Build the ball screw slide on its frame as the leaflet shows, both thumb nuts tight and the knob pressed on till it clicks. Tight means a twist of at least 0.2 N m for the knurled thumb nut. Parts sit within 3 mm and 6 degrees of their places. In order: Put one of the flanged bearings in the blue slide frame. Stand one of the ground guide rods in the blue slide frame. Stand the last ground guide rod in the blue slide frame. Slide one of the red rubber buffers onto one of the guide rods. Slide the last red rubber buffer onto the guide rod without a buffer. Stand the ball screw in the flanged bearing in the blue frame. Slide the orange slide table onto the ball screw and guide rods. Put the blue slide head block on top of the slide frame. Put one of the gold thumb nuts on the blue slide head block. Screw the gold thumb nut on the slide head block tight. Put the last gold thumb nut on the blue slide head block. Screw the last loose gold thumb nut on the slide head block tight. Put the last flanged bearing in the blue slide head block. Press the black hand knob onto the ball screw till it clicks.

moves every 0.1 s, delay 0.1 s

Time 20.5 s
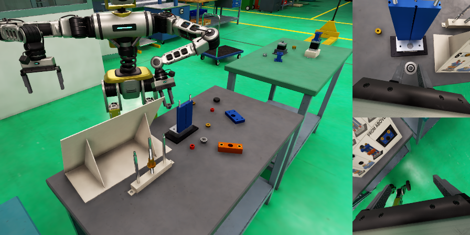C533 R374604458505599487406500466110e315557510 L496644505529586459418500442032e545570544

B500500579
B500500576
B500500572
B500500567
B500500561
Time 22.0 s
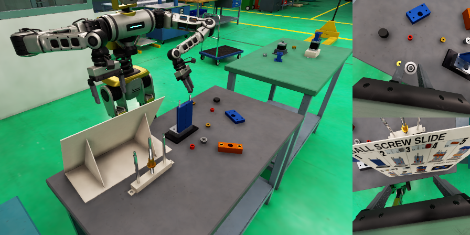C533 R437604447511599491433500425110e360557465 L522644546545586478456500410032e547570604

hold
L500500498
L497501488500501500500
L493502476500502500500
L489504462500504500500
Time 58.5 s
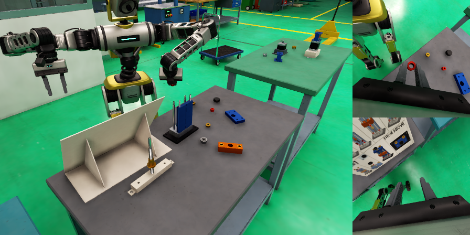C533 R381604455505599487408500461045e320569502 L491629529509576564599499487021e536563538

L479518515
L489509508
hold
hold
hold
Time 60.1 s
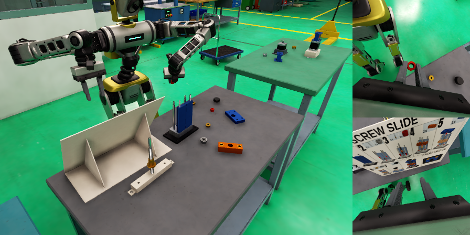C533 R427604447509599490428500431045e356569468 L496635557488577563598500519021e543566577

B500500526
L499500499 B500500510
R498500499
hold
hold
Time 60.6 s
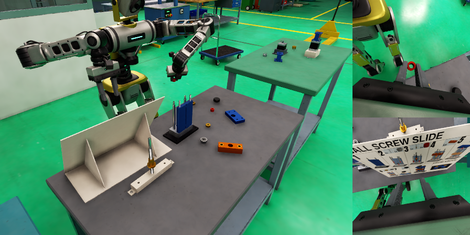C533 R435604447510599490432500426045e361569465 L497635561484576562597500526021e542566582

hold
L501496489500507500500
L501491477500515500500
L501486468500524500500
L502484464500531500500e469479457
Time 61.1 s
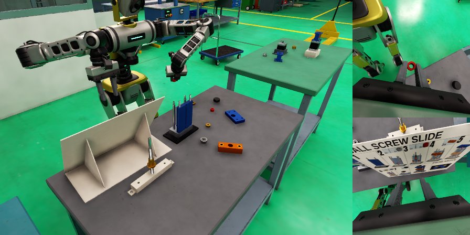C533 R435604447510599490432500426045e361569465 L497633554493576564599500511021e537565573

L504484462500535500500e462468458
L504485462499536499500e460467465
L504485463499537500500e462472473
L504485463500537500500e463473479
L504486464500536500500e469479485
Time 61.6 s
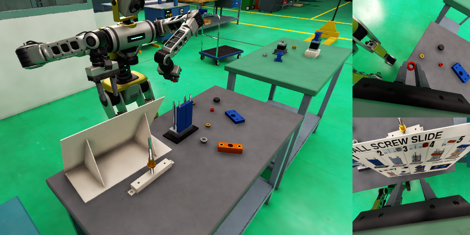C533 R435604447510599490432500426045e361569465 L499624534533577555586500448021e517549555

L503487464500536500500
L502489464500537500500
L501489464499537500500
L500490464499537500500
L500491463500536500500
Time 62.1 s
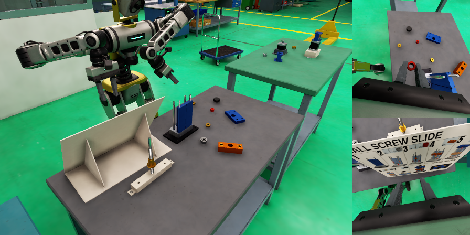C533 R435604447510599490432500426045e361569465 L500617515561577522534500406021e509544552

L500491461500536500500
L499492458500536500500
L498495456500537500500
L498498455500536500500
L497505456500534501500
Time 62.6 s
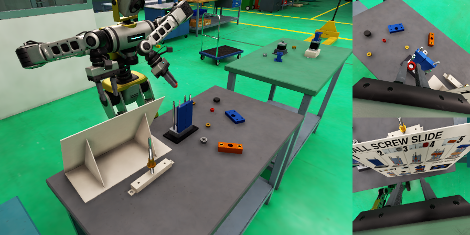C533 R435604447510599490432500426045e361569465 L499614492561576480468500405021e509542553

L497513459499531501500
L498519473499522500500
L499521488500513500500
L499514497
hold
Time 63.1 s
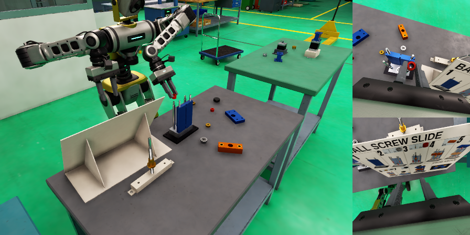C533 R435604447510599490432500426045e361569465 L498621478548577457433500426021e512548553

hold
L500505501
L500510500
L500513500
L500514500
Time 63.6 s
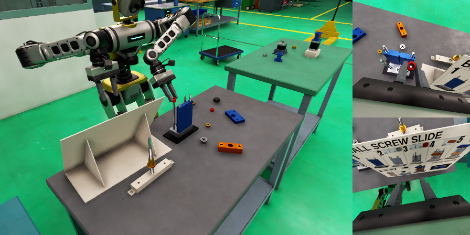C533 R435604447510599490432500426045e361569465 L498625478548577457433500426021e512550552

L500513500499500500500
L500511500
L500507501
hold
hold
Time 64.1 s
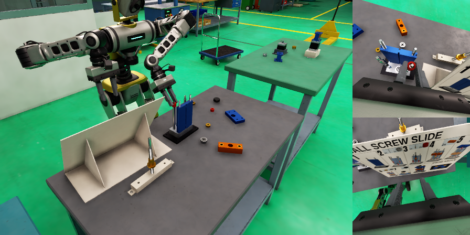C533 R435604447510599490432500426045e361569465 L498630478548576456433499426021e512553551

hold
L501511500
L501523500
L500534500e504530494
L499539500e506539495
L499542500e504543496
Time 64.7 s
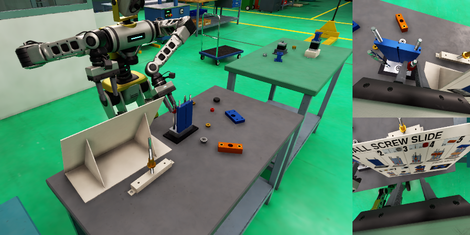C533 R435604447510599490432500426045e361569465 L498642478547576456433499426021e513564548

L499542500e501540497
L499539500e502540501
L500534500e498534500
L501525500e498523501
L500516500
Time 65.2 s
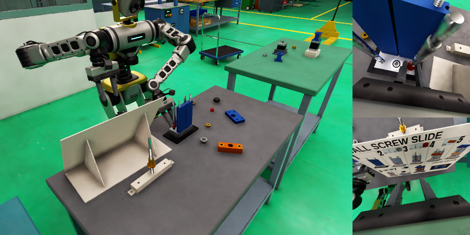C533 R435604447510599490432500426045e361568465 L498661478548576456433500426021e513582548

L500509500
hold
hold
L500504500501500501514
L500504500501500501506
hold
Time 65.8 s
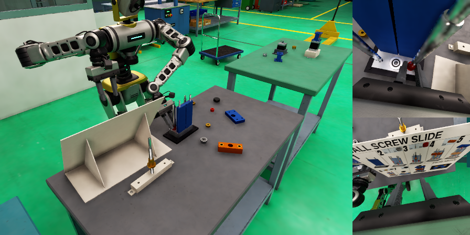C533 R435604447510599490432500426045e361568465 L497663477547576456432499426032e512584548

L502502501500500500500
L501501501
L498496503
L495490506
L492483510500499500500
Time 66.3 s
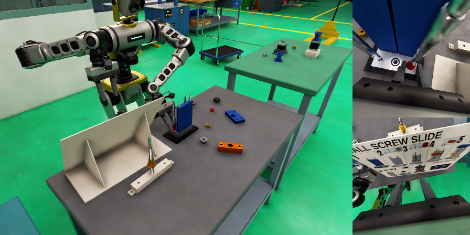C533 R435604447510599490432500426045e361569465 L497662479548576456433500426027e513582548

L492483517500497500500
L499486530500493500500
L508491543500490500500
L519494548500488500500
L529497546500486500500
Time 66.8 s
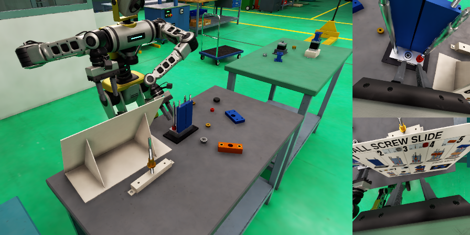C533 R435604447510599490432500426045e361568465 L497655494552576461441499419027e520577553

L538497542501484500500
L543497539501483500500
L546496536500483500500
L547497534500483500500
L547499532501483500500
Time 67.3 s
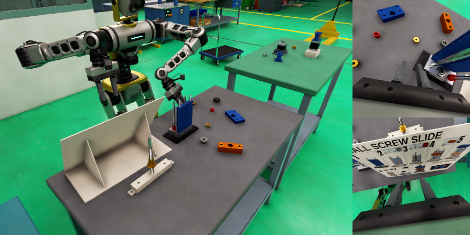C533 R435604447510599490432500426045e361568465 L518653515560577478467499406027e534573567

L546500530501484500500
L547502529500485500500
L547505528500485500500
L545510524500487499500
L541514520500489499500
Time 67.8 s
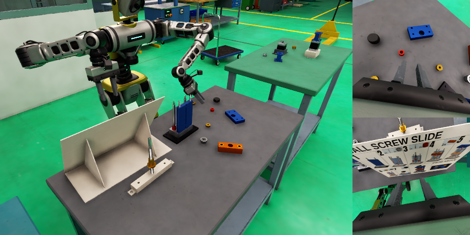C533 R435604447510599490432500426045e361568465 L544654531564577496495499400027e543572583

L527518514500493500500
L514519508500496500500
L504513502
hold
hold
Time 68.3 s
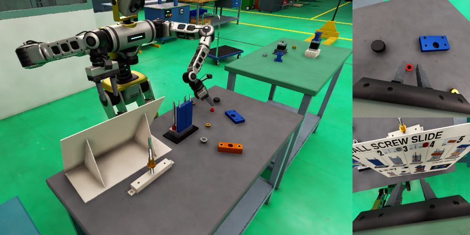C533 R435604447510599490432500426045e361568465 L554662536564576502505499400027e544576586

L500500500
L500502500500500500515
L501511501
L502521502501500500500
L502523502
L501519502
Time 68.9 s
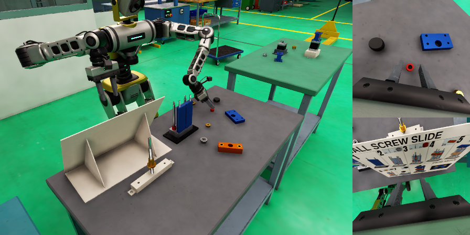C533 R435604447510599490432500426045e361568465 L554668536564576503505500400042e543581584

L500511501
hold
hold
hold
L500500500500500500460
L500500500500500500460
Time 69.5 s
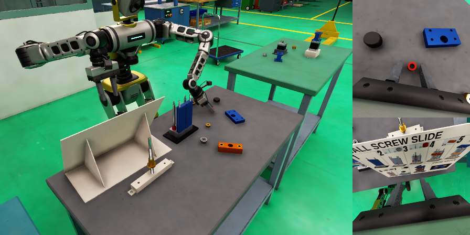C533 R435604447510599490432500426045e361568465 L554672537564576503505500400042e543583584

L500500500500500500460
hold
L500495499
L500485498500501500500
L496476493500503500500
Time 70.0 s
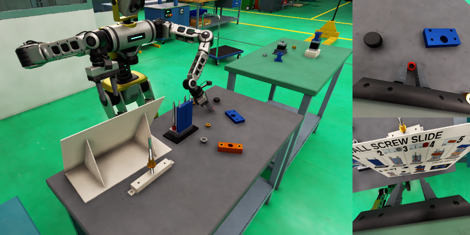C533 R435604447510599490432500426045e361568465 L554671536564576503504500400020e543581584

L490472486500506500500
L488474484500507500500
L489479486500506500500
L493487491500504500500
L497495496
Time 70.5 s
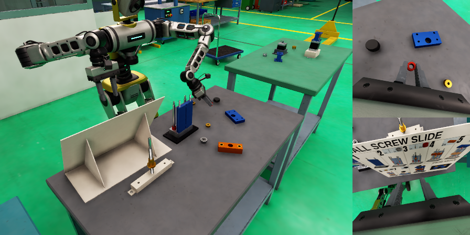C533 R435604447510599490432500426045e361568465 L549658530564576496494500400020e543574583

hold
hold
L492491492500503500500
L483481484500506500500
L475471477500510500500
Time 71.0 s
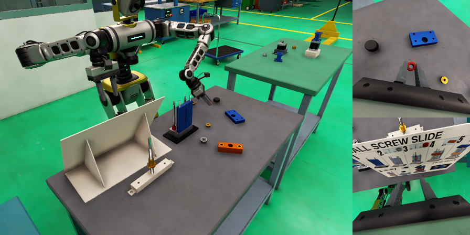C533 R435604447510599490432500426045e361568465 L547655527564577494491500400020e542572581

L472465473500514500500
L471462471500517500500
L472461472500518500500
L473461472500519500500
L472462471500519500500
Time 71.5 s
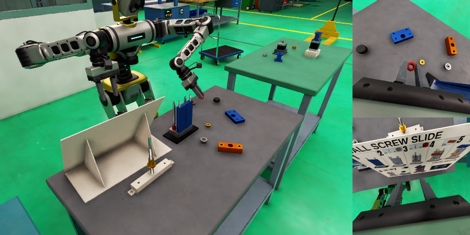C533 R435604447510599490432500426045e361568465 L532636513560576476463500407020e538560576

L470463469500518500500
L468466467500517500500e486479488
L468475467499515501500
L471485470499512501500
L481500480500507500500
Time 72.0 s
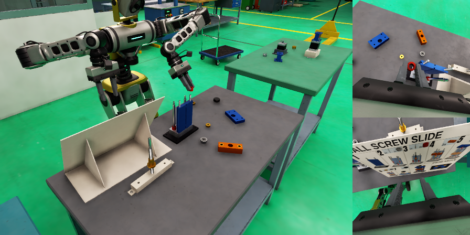C533 R435604447510599490432500426045e361569465 L515619496549577459437500423020e531551569

L491511490500504500500
L497511497
hold
hold
hold
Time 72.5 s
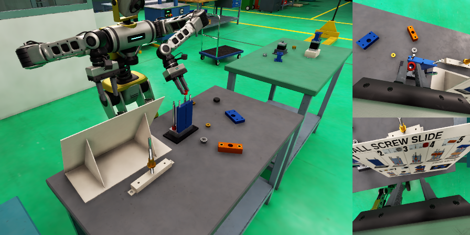C533 R435604447510599490432500426045e361569465 L512622492547577456432499426020e530553567

L500504499500500499500
L500508499
L500512499
L500515500
L500515501
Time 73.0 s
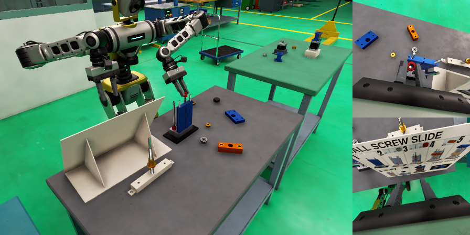C533 R435604447510599490432500426045e361569465 L512626492548576457433500426020e530556565

L500512500
L500507500
hold
hold
L500511500
